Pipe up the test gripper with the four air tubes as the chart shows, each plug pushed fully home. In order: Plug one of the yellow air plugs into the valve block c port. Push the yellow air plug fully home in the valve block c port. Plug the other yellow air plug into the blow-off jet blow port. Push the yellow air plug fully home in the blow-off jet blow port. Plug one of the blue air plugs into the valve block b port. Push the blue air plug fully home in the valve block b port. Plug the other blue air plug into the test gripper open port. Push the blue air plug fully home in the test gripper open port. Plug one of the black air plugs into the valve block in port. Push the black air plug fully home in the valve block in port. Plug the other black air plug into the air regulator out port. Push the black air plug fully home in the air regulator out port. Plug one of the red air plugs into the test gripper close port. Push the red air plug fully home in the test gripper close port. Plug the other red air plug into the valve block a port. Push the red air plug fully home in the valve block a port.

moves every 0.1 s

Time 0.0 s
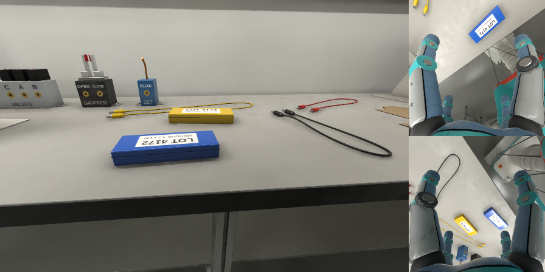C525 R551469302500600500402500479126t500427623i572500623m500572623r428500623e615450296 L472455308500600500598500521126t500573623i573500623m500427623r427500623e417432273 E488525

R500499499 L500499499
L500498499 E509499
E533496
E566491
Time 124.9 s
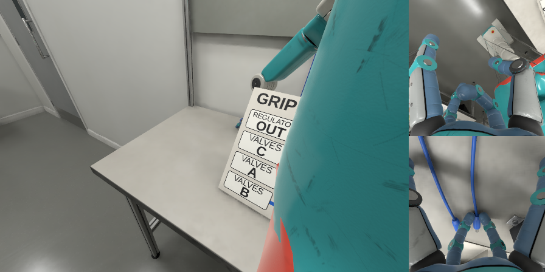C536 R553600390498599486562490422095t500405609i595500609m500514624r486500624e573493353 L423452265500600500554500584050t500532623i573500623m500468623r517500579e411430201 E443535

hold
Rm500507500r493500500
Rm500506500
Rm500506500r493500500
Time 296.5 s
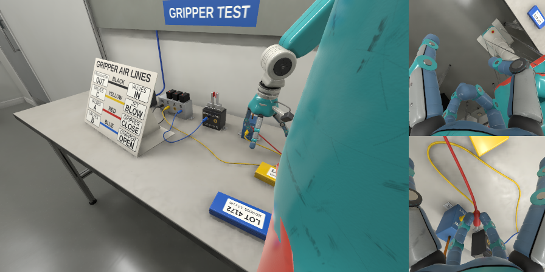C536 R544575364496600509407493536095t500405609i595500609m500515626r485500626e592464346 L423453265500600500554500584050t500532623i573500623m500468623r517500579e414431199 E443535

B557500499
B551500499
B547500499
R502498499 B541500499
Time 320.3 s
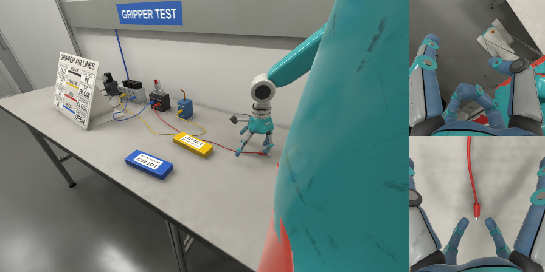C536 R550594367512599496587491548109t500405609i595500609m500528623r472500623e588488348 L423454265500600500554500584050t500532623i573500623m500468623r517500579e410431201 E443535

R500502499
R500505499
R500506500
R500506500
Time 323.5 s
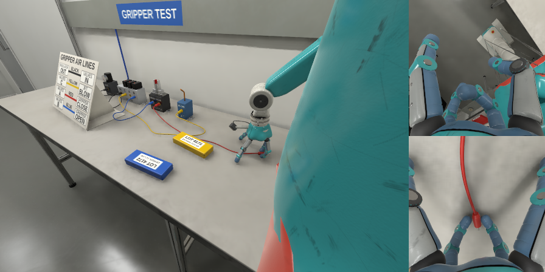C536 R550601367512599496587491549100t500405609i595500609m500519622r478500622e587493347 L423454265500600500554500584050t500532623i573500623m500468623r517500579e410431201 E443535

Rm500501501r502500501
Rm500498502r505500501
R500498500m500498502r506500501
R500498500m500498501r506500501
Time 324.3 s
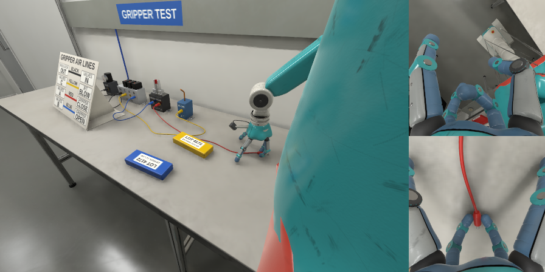C536 R550601367512599496587491549098t500405609i595500609m500518623r483500623e587493347 L423454265500600500554500584050t500532623i573500623m500468623r517500579e410431201 E443535

Rm500499498r495500499
Rm500494500r506500500
Rm500494500r506500500
Rm500494500
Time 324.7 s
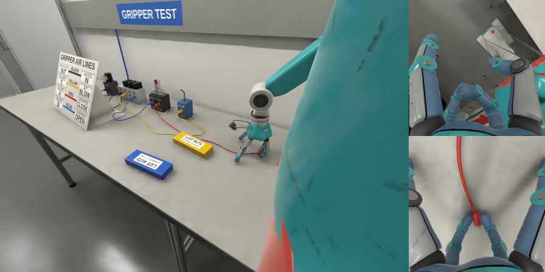C536 R550601367512599496587491549096t500405609i595500609m500515623r483500624e587493347 L423454265500600500554500584050t500532623i573500623m500468623r517500579e410431201 E443535

Rm500494500r506500500
Rm500494500r506500500
Rm500494500r506500500
Rm500491498r507500499
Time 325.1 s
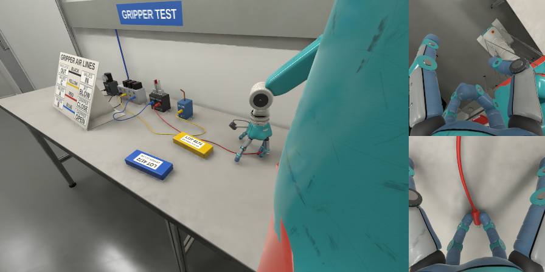C536 R550600367512599496587491549095t500405609i595500609m500514625r483500625e587493347 L423454265500600500554500584050t500532623i573500623m500468623r517500579e410431201 E443535

Rm500490496r509500498
hold
hold
Rm500506500r494500500
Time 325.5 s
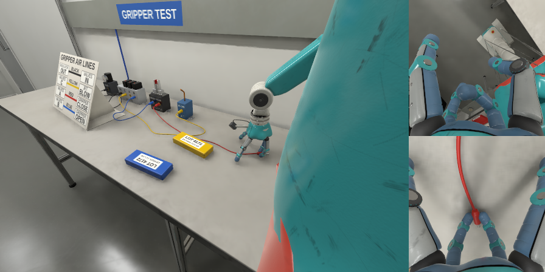C536 R550600367512599496587491549094t500405609i595500609m500513625r483500626e587493347 L423454265500600500554500584050t500532623i573500623m500468623r517500579e410431201 E443535

hold
Rm500506500
Rm500506500r493500500
Rm500507500r491500501
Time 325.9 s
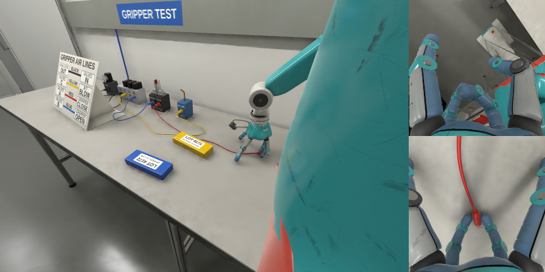C536 R550600367512599496587491549100t500405609i595500609m500519625r479500625e587493347 L423454265500600500554500584050t500532623i573500623m500468623r517500579e410431201 E443535

Rm500509501r489500502
Rm500512502r488500503
Rm500507502r492500502
Rm500502502r497500502
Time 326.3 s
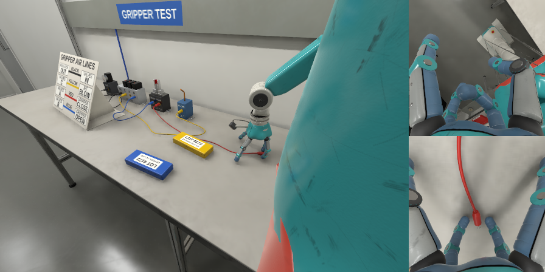C536 R550600367512599496587491549109t500405609i595500609m500528626r473500626e587493347 L423454265500600500554500584050t500532623i573500623m500468623r517500579e410431201 E443535

Rm500494501r502500501
Rr506500501
Rm500493500r506500501
R501501498m500490499r508500500
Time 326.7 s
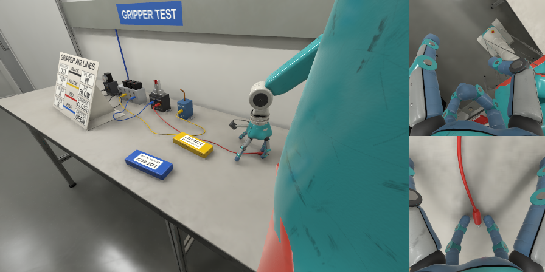C535 R550600367512599496587491549104t500405609i595500609m500523627r475500628e587493347 L423454265500600500554500584050t500532623i573500623m500468623r517500579e410431201 E443535

R501499499m500490497r510500498
R500497500500499500500m500498499r509500497
R499496500501496500500m500503500r502500498
R498496498501492500500m500507500r494500499
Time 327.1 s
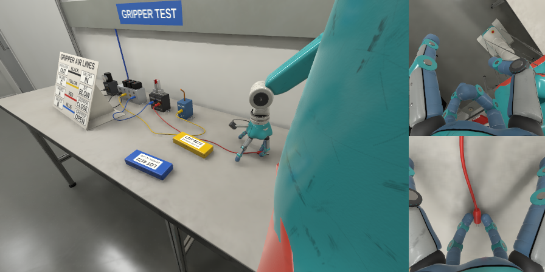C536 R550599366512599497585491552100t500405609i595500609m500520626r482500625e587492347 L423454265500600500554500584050t500532623i573500623m500468623r517500579e410431201 E443535

R498498497500491500500m500506499r494500499
R498500499500491500500m500506499r494500499
R499502500500494500500m500504499r495500499
R501502500m500502499r496500499
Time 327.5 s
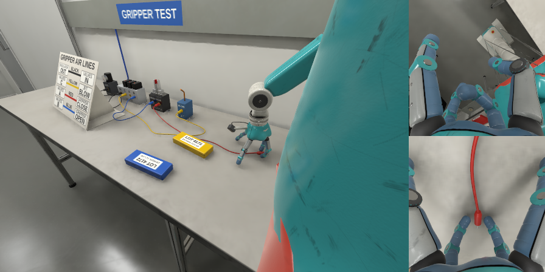C536 R549600366513599498579491561106t500405609i595500609m500525625r476500624e586493347 L423454265500600500554500584050t500532623i573500623m500468623r517500579e410431201 E443535

Rm500501499
Rm500501499
hold
R500499500
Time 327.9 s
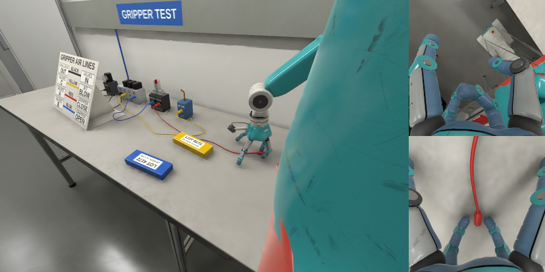C536 R549600366513599498579491561107t500405609i595500609m500526624r474500624e586493347 L423454265500600500554500584050t500532623i573500623m500468623r517500579e410431201 E443535

hold
R498499501
R497498501
R498498501
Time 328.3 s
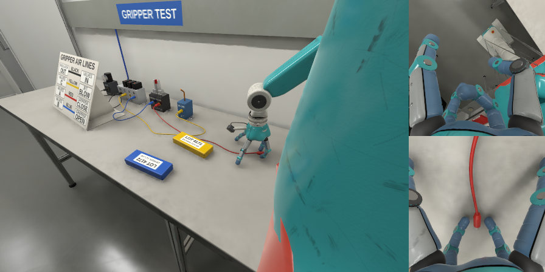C536 R548600367513599498579491561107t500405609i595500609m500526624r474500624e586493347 L423454265500600500554500584050t500532623i573500623m500468623r517500579e410431201 E443535

hold
hold
hold
Rm500492500r508500500
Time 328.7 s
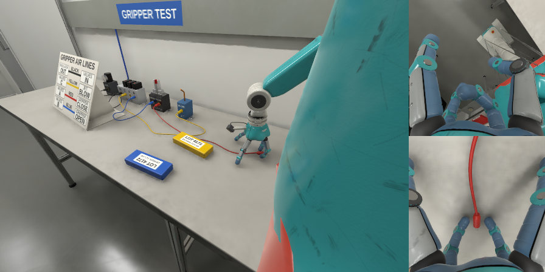C536 R548600367513599498579491561107t500405609i595500609m500526624r474500624e586494347 L423454265500600500554500584050t500532623i573500623m500468623r517500579e410431201 E443535

hold
hold
hold
hold
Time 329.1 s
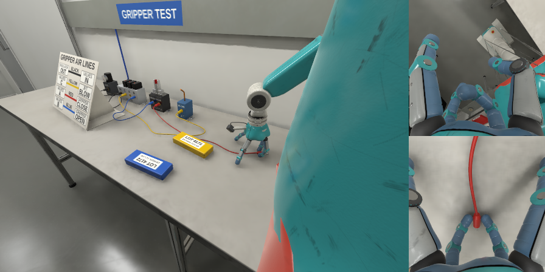C536 R548600367513599498579491561100t500405609i595500609m500519624r481500624e586494347 L423454265500600500554500584050t500532623i573500623m500468623r517500579e410431201 E443535

hold
hold
hold
hold
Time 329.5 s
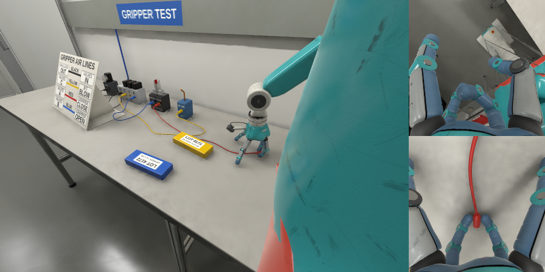C536 R548600367513599498579491561099t500405609i595500609m500519624r482500624e586494347 L423454265500600500554500584050t500532623i573500623m500468623r517500579e410431201 E443535

Rm500493500r507500500
hold
Rr507500499
Rm500491498r510500497
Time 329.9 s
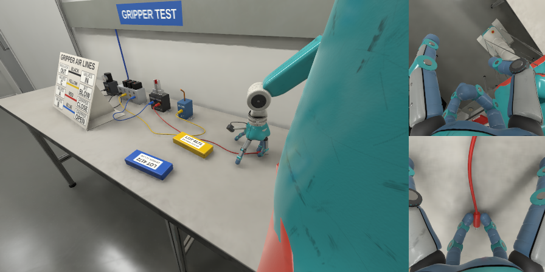C536 R548600367513599498579491561097t500405609i595500609m500516625r484500625e586493347 L423454265500600500554500584050t500532623i573500623m500468623r517500579e410431201 E443535

Rm500489496r511500496
Rm500488495r512500495
Rm500487494r513500494
hold
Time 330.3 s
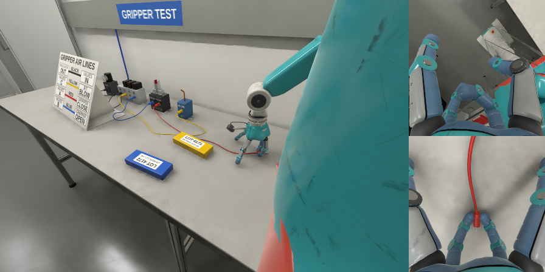C536 R548600367513599499579491561096t500405609i595500609m500515625r485500625e586493347 L423454265500600500554500584050t500532623i573500623m500468623r517500579e410431201 E443535

Rm500487494
hold
hold
R499491499
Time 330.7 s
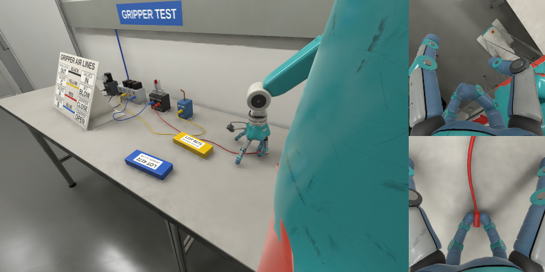C536 R548600367513599498579491561096t500405609i595500609m500515625r485500625e586493347 L423454265500600500554500584050t500532623i573500623m500468623r517500579e410431201 E443535

R499482500500499501500
R498473502500496501500
R496468504500493501500
R494467508500490501500
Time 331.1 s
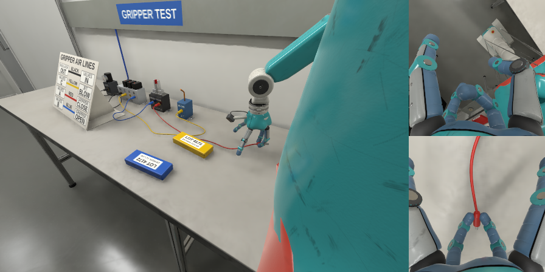C536 R547589368512599500574492567095t500405609i595500609m500515625r485500625e587485348 L423454265500600500554500584050t500532623i573500623m500468623r517500579e410431201 E443535

R492468511500488502500
R491468512500486502500
R492468513499485501500
R493468513499485501500
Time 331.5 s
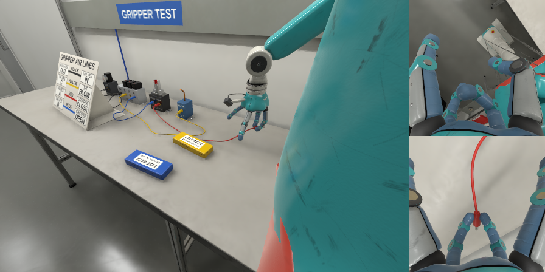C536 R543575374509600501558493581095t500405609i595500609m500515625r485500625e587475350 L423454265500600500554500584050t500532623i573500623m500468623r517500579e410431201 E443535

R494469514499484502500
R493469515500483502500
R493469515500484502500
R494469514499484501500
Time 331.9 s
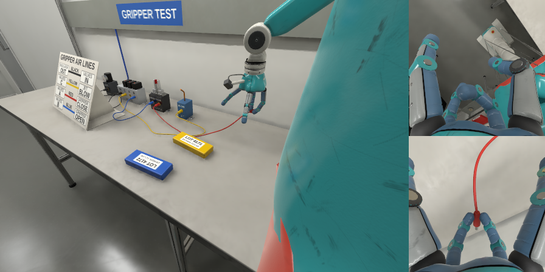C536 R540562380506600503537495593095t500405609i595500609m500515625r486500625e587466349 L423454265500600500554500584050t500532623i573500623m500468623r517500579e410431201 E443535

R495470514499484501500
R495472514498483501500
R496473514498483500500
R496474513497482500500
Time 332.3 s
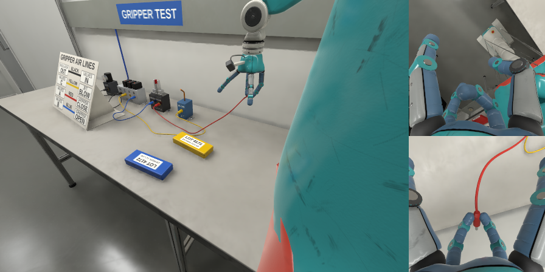C536 R537551386505600501512498599095t500405609i595500609m500515625r486500625e586461349 L423454265500600500554500584050t500532623i573500623m500468623r517500579e410431201 E443535

R497475512497483500500
R498480509498487499500
R498486506498491499500
R499493502499495500500
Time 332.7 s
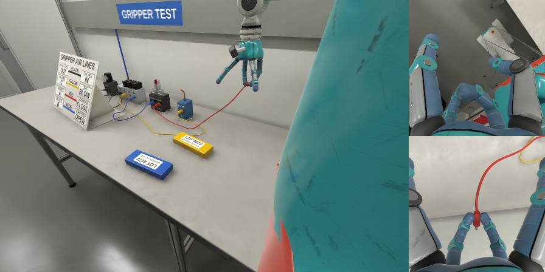C536 R536544390506600498494502600095t500405609i595500609m500515625r486500625e585460350 L423454265500600500554500584050t500532623i573500623m500468623r517500579e410431201 E443535

hold
hold
hold
hold
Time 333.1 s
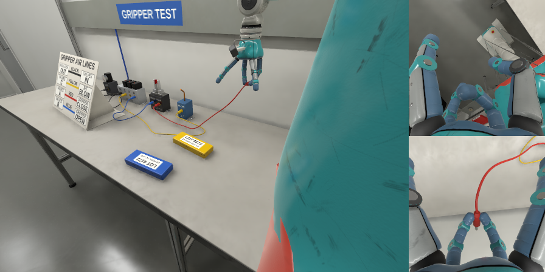C536 R536544390505600499493502600095t500405609i595500609m500515625r486500625e585459349 L423454265500600500554500584050t500532623i573500623m500468623r517500579e410431201 E443535

hold
hold
hold
B502500500
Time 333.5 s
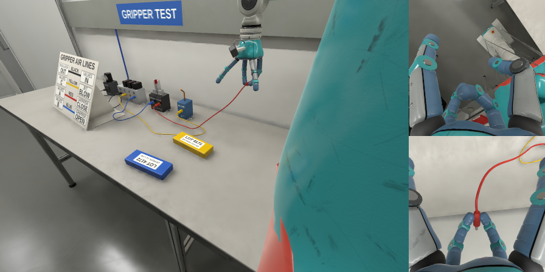C536 R536544390505600499494501600095t500405609i595500609m500515625r486500625e585459349 L423454265500600500554500584050t500532623i573500623m500468623r517500579e410431201 E443535

B508500500
B514500500
B520500500
R499499501 B527500500
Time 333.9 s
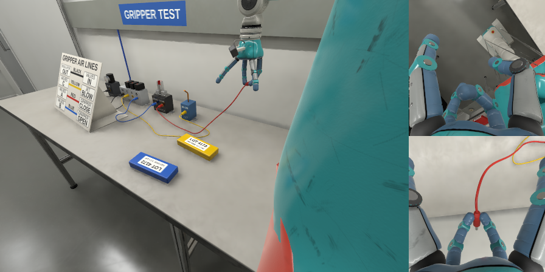C536 R536544390505600499494501600095t500405609i595500609m500515625r486500625e586459349 L423454265500600500554500584050t500532623i573500623m500468623r517500579e411431200 E443535

B534500501
B540500501
B545500501
B550500501
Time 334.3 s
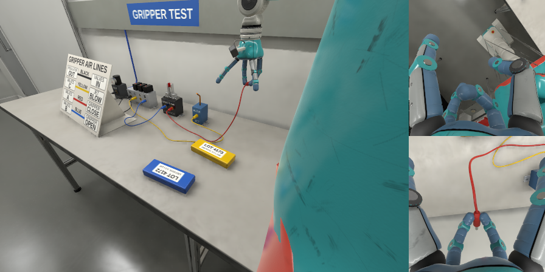C536 R536544390505600499494501600095t500405609i595500609m500514625r486500625e587459348 L423454265500600500554500584050t500532623i573500623m500468623r517500579e412431200 E443535

B554500502
B558500502
B563500502
B567500502
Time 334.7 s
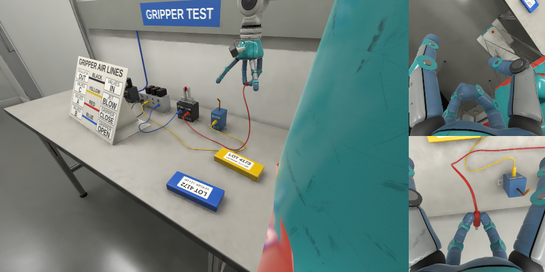C536 R536544390505600499494501600095t500405609i595500609m500514625r486500625e587459348 L423454265500600500554500584050t500532623i573500623m500468623r517500579e413431199 E443535

B568501502
B571501502
B572501500
B572501499
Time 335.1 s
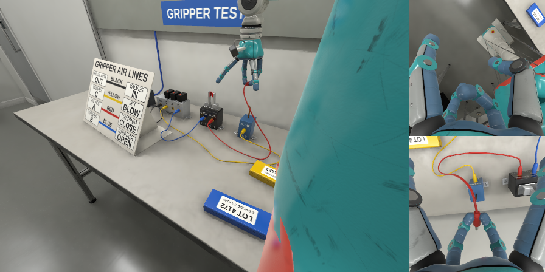C536 R536544390505600499494501600095t500405609i595500609m500514625r486500625e588459347 L423454265500600500554500584050t500532623i573500623m500468623r517500579e414431199 E443535

B572501499
B572500499
B571500498
B571500499
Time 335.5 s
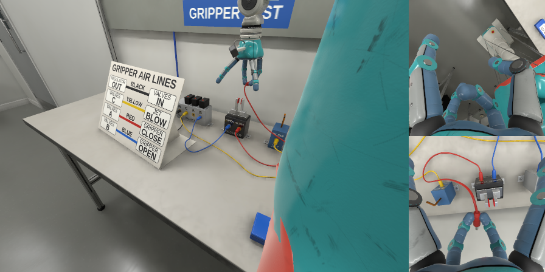C536 R536544390505600499494502600095t500405609i595500609m500514625r486500625e588459347 L423454265500600500554500584050t500532623i573500623m500468623r517500579e414431199 E443535

B568500499
B564500499
B560500499
B558500500
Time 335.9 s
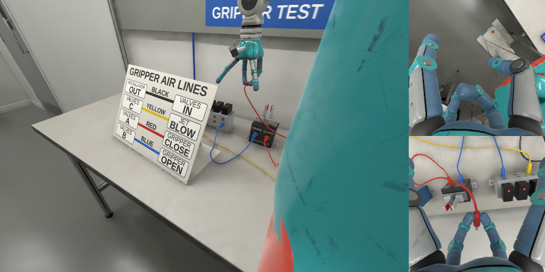C536 R536544390505600499494502600095t500405609i595500609m500514625r486500625e588459348 L423454265500600500554500584050t500532623i573500623m500468623r517500579e413431199 E443535

B554500500
B548500500
B543500500
B537500500
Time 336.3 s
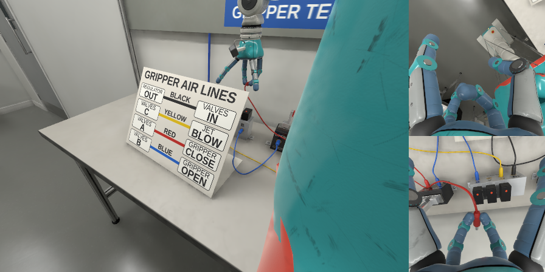C536 R536544390506600499494502600095t500405609i595500609m500514625r486500625e587459348 L423454265500600500554500584050t500532623i573500623m500468623r517500579e412431200 E443535

B531500500
B525500501
B518500501
B512500501
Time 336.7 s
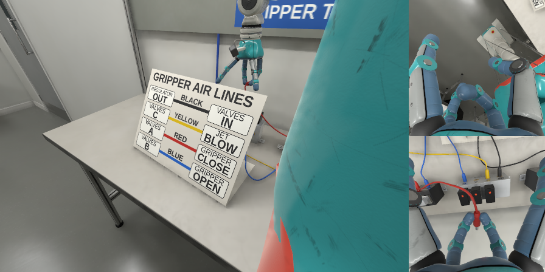C536 R536544390506600499494502600095t500405609i595500609m500514625r486500625e586459349 L423454265500600500555500584050t500532623i573500623m500468623r517500579e411431200 E443535

hold
hold
hold
hold
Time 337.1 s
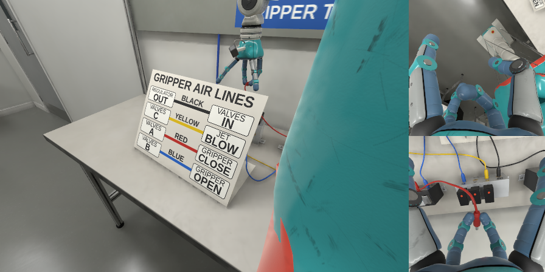C536 R536544390505600499494501600095t500405609i595500609m500514625r486500625e585459350 L423454265500600500555500584050t500532623i573500623m500468623r517500579e410431201 E443535

hold
hold
hold
hold
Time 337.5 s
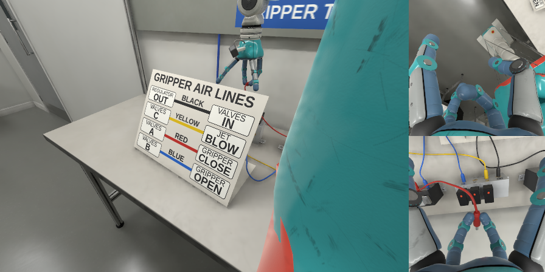C536 R536544390505600499494502600095t500405609i595500609m500514625r486500625e585459349 L423454265500600500554500584050t500532623i573500623m500468623r517500579e410431201 E443535

B500500500
hold
R500499500 L500499500
R501503499499500500500
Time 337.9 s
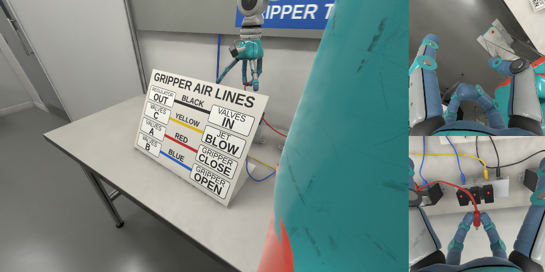C536 R536544390505600499494502600095t500405609i595500609m500514625r486500625e585460349 L423454265500600500554500584050t500532623i573500623m500468623r517500579e410431201 E443535

R503508497498499499500
R503514496497499498500
R501520494497499498500
R500522493496499498500
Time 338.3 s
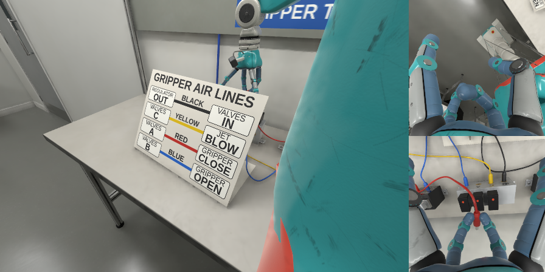C536 R537552388508600494492506599095t500405609i595500609m500514625r486500625e584465351 L423454265500600500554500584050t500532623i573500623m500468623r517500579e410431201 E443535

R499520493496499498500
R498519492497498497500
R498520490498498497500
R497519489498498498500
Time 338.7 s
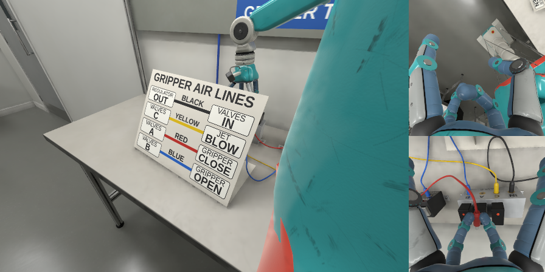C536 R536561384512599490490511599095t500405609i595500609m500514625r486500625e582474352 L423454265500600500554500584050t500532623i573500623m500468623r517500579e410431201 E443535

R495519488498498498500
R495520489499497498500
R495521490499497498500
R496521491500497498500
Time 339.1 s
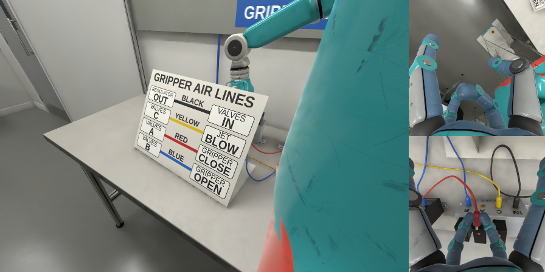C536 R534571380516598488486514598095t500405609i595500609m500514625r486500625e579481353 L423454265500600500554500584050t500532623i573500623m500468623r517500579e410431201 E443535

R497521491501497499500
R497520493501497499500
R498520494501497499500
R499520497502496499500
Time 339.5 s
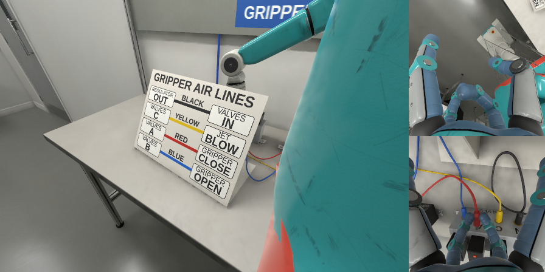C536 R532581377518598491482513598095t500405609i595500609m500514625r486500625e577489352 L423454265500600500554500584050t500532623i573500623m500468623r517500579e410431201 E443535

R500521499502496499500
R501517500502497499500
R502512501502498499500
R502506501
